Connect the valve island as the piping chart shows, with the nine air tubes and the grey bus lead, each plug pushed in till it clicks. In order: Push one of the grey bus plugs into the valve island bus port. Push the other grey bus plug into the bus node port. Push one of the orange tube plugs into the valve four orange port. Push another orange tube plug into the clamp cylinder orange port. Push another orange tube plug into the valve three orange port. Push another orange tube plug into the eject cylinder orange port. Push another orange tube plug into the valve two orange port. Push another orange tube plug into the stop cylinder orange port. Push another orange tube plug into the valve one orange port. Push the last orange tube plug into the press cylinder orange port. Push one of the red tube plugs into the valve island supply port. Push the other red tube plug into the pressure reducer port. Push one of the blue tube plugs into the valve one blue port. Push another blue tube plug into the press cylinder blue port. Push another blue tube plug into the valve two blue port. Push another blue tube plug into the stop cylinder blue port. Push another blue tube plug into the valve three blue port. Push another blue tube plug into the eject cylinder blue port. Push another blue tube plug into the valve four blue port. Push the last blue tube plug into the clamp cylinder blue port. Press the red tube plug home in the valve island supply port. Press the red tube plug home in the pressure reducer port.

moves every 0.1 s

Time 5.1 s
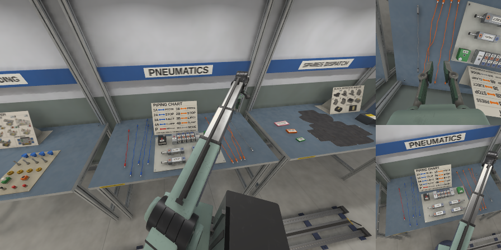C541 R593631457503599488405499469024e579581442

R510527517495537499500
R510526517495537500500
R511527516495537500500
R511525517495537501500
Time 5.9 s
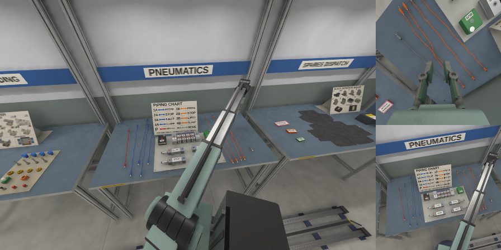C541 R600650468486597480416499554024e595598459

R511525518495537505500
R511526517495537506500
R511526516495537507500
R510525516495536508500
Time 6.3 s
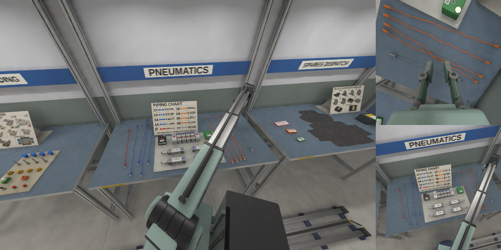C541 R603659475471594483448499585024e606607464

R510524515496536510500
R511523515497536510500
R512522515499536511500
R510523515499536511500
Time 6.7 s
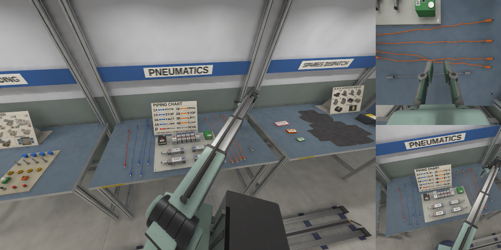C541 R607667480456590495488499599024e618617463

R511523515501536511500
R510524515502536511500
R510524515503536511500
R510523515504536511500
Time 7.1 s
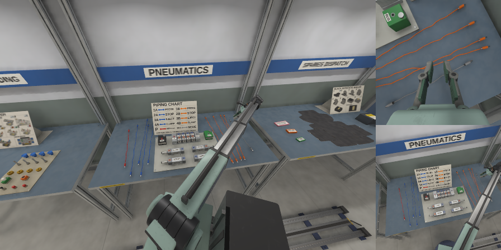C541 R610675485447583518531499595024e626628456

R509524514506536511500
R510524514507536510500
R510524514508536509500
R509524515509536508500
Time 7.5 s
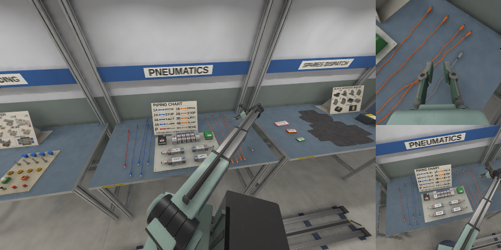C541 R614683491451574546568500574024e627640446

R508524515510536507500
R508523514510535506500
R508521513510533505500
R507519512509530503500
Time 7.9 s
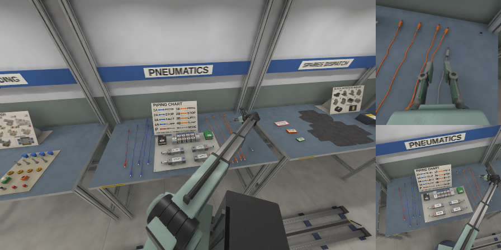C541 R617691496469564570592500540024e619652437

R505515510508524502500
R503512507506517501500
hold
R501503502501504499500
